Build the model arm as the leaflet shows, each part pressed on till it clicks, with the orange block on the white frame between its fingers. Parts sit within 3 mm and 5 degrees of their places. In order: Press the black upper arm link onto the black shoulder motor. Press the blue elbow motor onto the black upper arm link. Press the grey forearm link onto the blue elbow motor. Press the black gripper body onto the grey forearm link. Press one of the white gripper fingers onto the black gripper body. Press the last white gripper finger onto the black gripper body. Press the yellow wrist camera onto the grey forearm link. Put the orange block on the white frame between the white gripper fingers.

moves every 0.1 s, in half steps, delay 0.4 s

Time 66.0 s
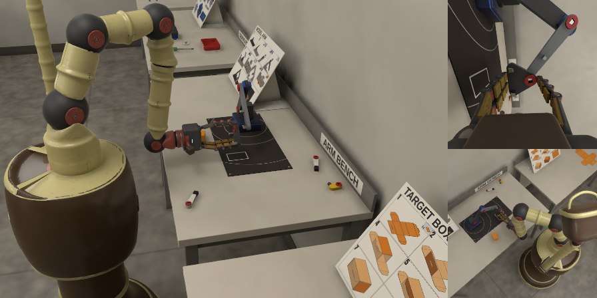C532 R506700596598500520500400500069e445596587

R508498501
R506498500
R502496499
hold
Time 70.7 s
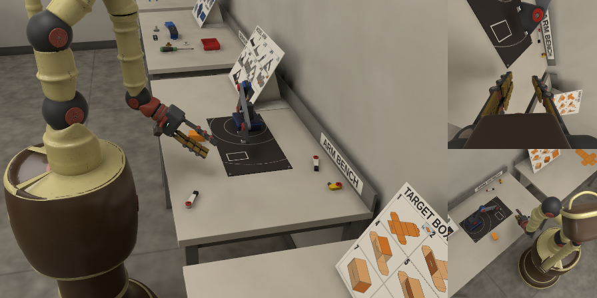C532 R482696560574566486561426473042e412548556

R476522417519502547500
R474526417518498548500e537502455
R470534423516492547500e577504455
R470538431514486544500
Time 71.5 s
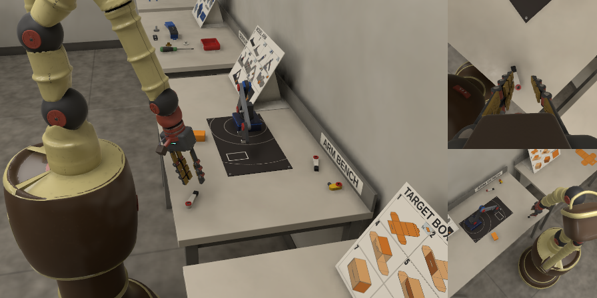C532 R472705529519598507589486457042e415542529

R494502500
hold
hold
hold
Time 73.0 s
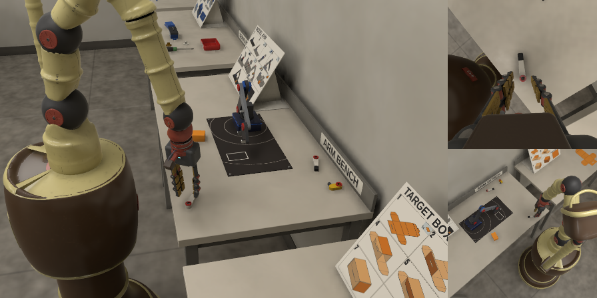C532 R470710524504599511593500464042e426545525

R502544506
R501538504
R500524503
R498510501
hold
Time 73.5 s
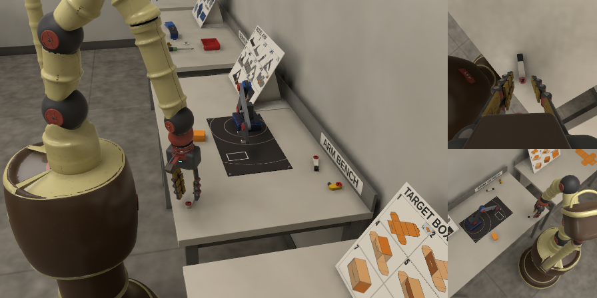C532 R470716525504599511593500464042e433550524

hold
hold
hold
R500498500500502500487
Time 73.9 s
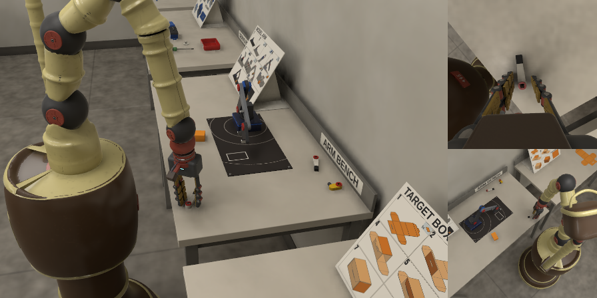C532 R470721526504599511593500464042e435552524

R500498500500502500460
R500498500500500500460
R497496500502500499460
R497496500502500499460
hold
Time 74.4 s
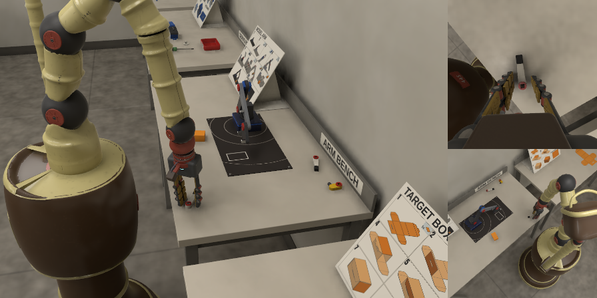C532 R471721526504599511593500463042e435552524

hold
hold
hold
hold
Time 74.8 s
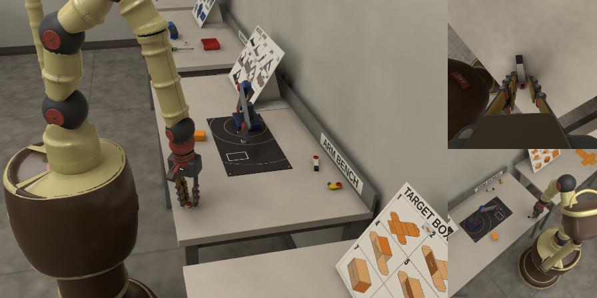C532 R471721526505599512593500463020e435552523

hold
hold
hold
R497492500
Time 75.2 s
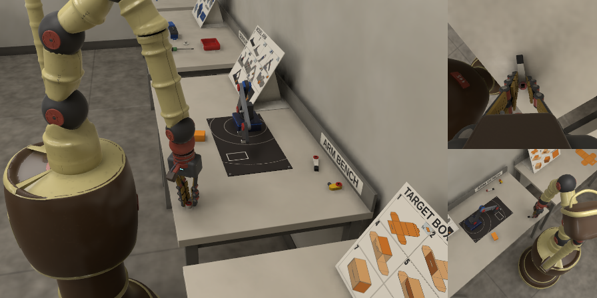C532 R471721526505599512593500463020e435553523

R498484501498496501500
R502474509496486501500
R508468519493472501500
R516464537489458502500
R523460554483446502500
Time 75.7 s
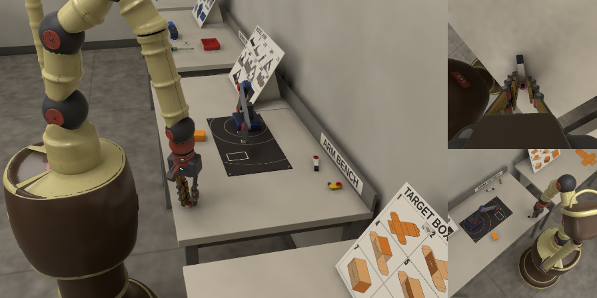C532 R471720526504599511593500464019e434552524

R533462572476438500500
R538466584472434498500
R541468591468436493500
R544470594465438487500
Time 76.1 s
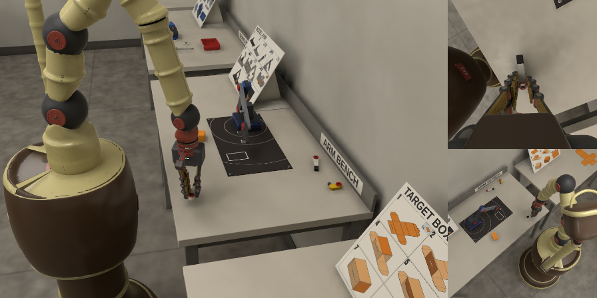C532 R474713532501600504599499490019e432547531

R542474595463440482500
R540478595461442476500
R537482592461444470500
R536484591466444466500
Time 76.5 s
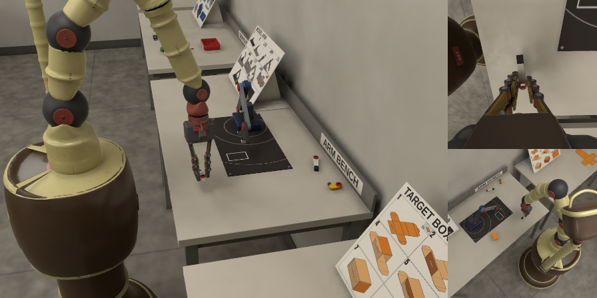C532 R482707551508598483594499534019e429546548

R530490585470444462500e482538574
R526496583475444458500e486540573
R521504577479444454500
R517508572485444452500
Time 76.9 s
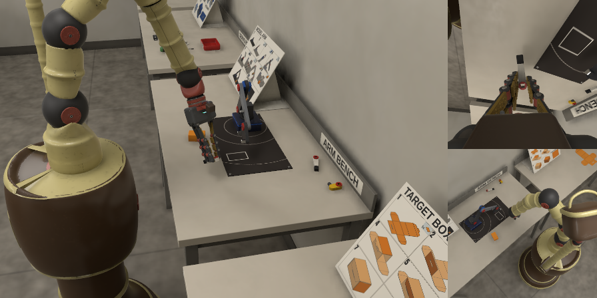C532 R490704570535587466573498568019e424551564

R514510565490442451500
R511512559494442450500
R513514552495444449500
R514514544497448447500
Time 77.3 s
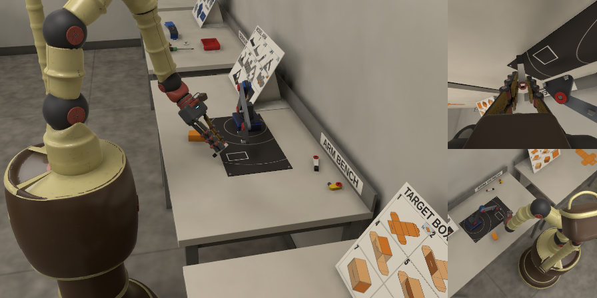C532 R495704586571565473540493591019e421560578

R513512534498456452500
R510508521499466459500
R509504508500478469500
R506500498500486479500
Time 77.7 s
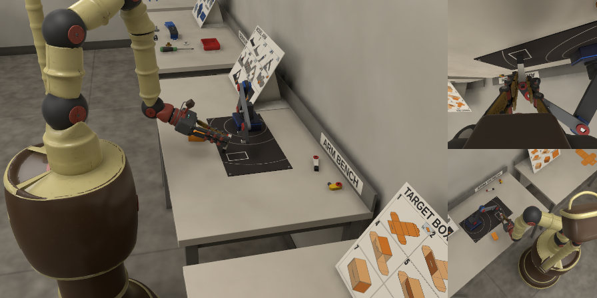C532 R498707599593535503501490600019e426578587

R503498495
hold
hold
hold
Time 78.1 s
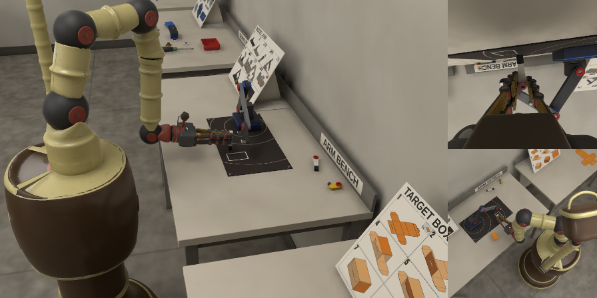C532 R500709603597514521480493598019e434594590

R500498494
R501498492
R501496492
R499496493
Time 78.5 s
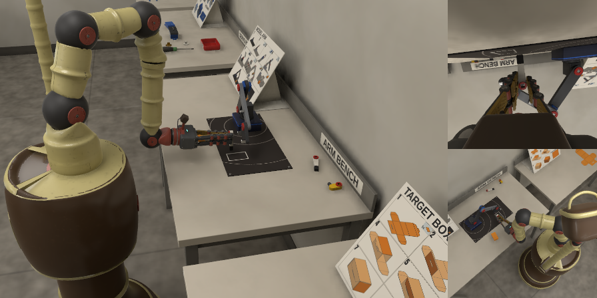C532 R500708603597513521479493598019e434595589

hold
hold
hold
R504498499499500498500
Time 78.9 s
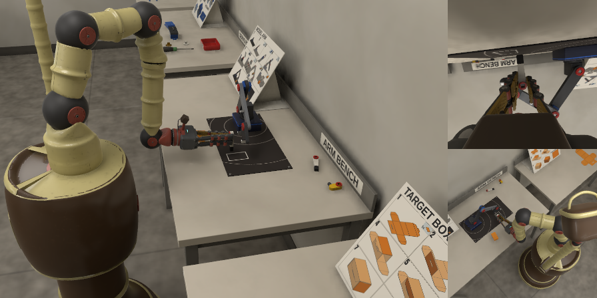C532 R500709602597513521480493598019e435595589

R508498501499498498500
R515496503
R515496503
R514496501
R511498501
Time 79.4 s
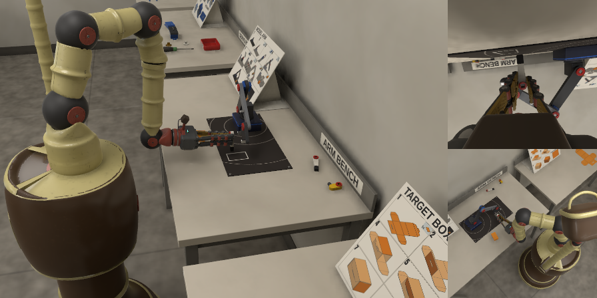C532 R501709602597512521479494598019e436596589

R510496499
R507496499
R506496500498500501500
R506496500
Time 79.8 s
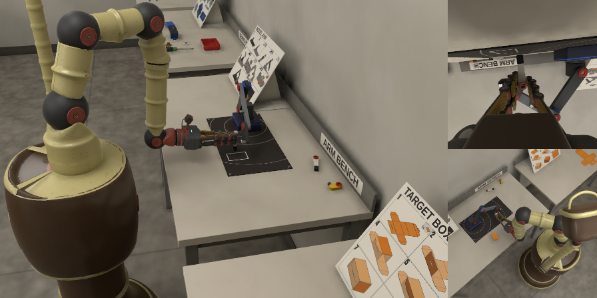C532 R504709603597512522479494598019e437595587

R506496500500500500500
hold
hold
R502496499
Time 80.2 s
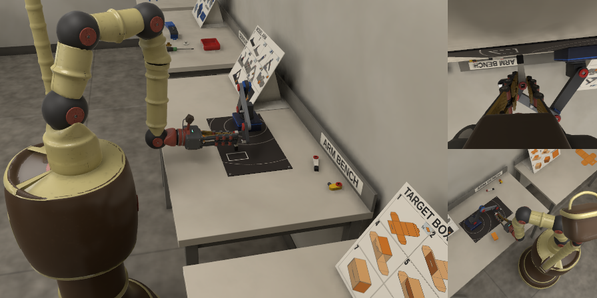C532 R504709603597513522479495598019e438595587

R497496500
R490496498
R483496496
R481496493
R485496495
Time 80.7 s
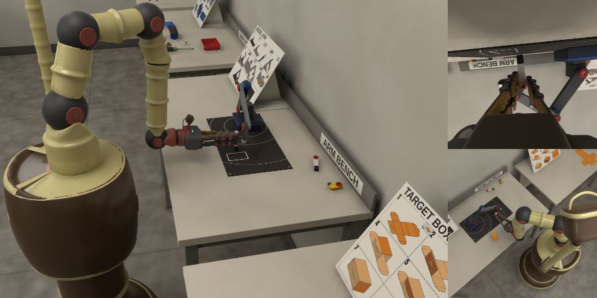C532 R504709603597512522478495597019e438596587

R490496495
hold
hold
hold
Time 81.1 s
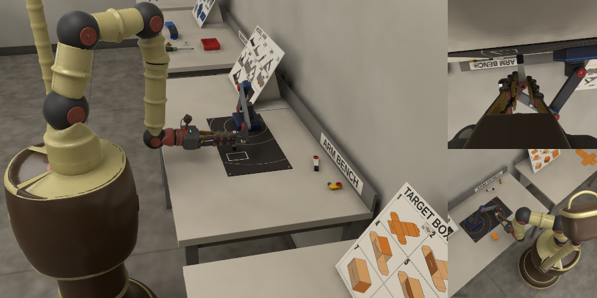C532 R502709602597513522479495598019e436595588

hold
hold
R497496500
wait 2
R499496498
hold
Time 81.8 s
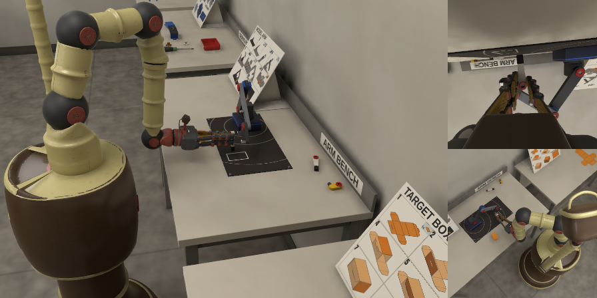C532 R501709602597512522479495598019e436595588

hold
R503496500
R507496499
R511496501
R511498501
R511498501
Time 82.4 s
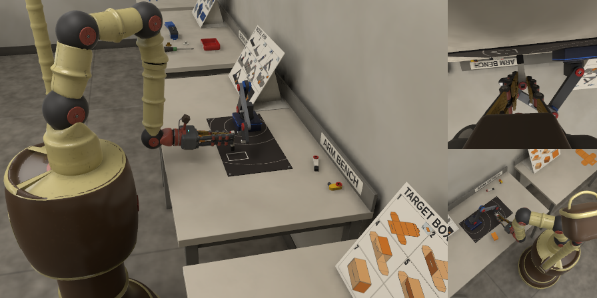C532 R501709602597512522479495598019e436595588

R510496499
R507496499
R504496499
R502496499
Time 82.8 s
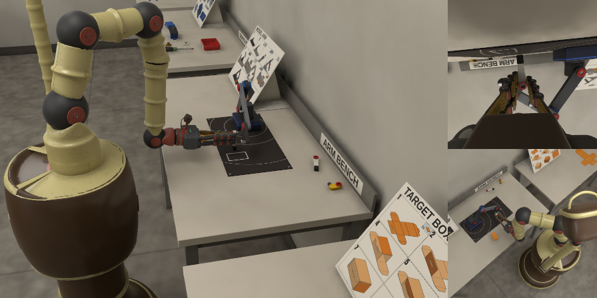C532 R503709603597512522479495598019e437595588

hold
hold
R508496501
R517496501
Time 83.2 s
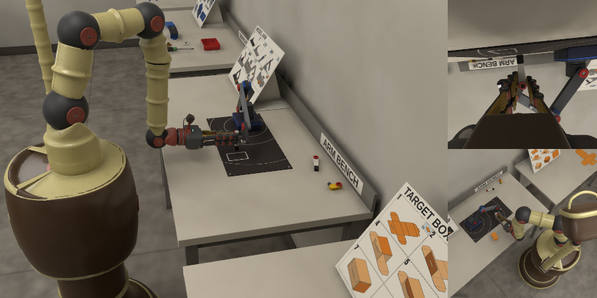C532 R505709603597512522479495598019e438595587

R520496501
R516496500
R510496499
R508496501
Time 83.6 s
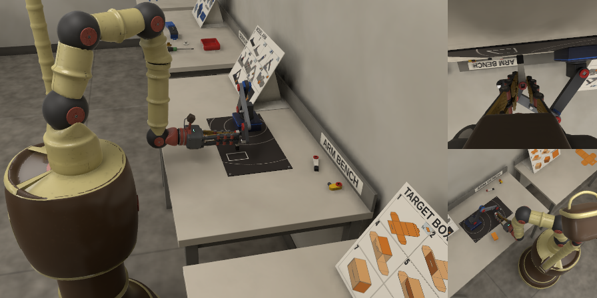C532 R507709604597512522479494598019e438595587

hold
hold
R499496498
R492496497
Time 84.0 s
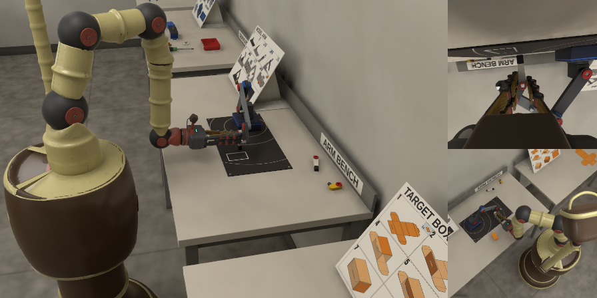C532 R508709604597512522478495597019e439596586

R492496497
hold
hold
R495496497500500500515
R496496498500500500513
